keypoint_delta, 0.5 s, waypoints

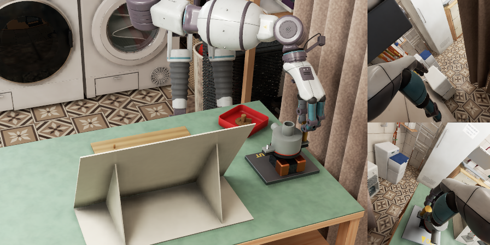R 360 893 1432, 1 100 1, 28 1 -96, 16, tips 20 40 153, 34 77 155, 9 75 154. L 944 836 1780, 0 100 0, -12 0 99, 119, tips 21 13 152, 30 -130 154, 6 -130 154. Camera 1035, 1 53 85, 100 -2 0

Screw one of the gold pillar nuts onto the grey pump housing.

R501498501505500499495500497t500499500i500501500m500501500 L500500500
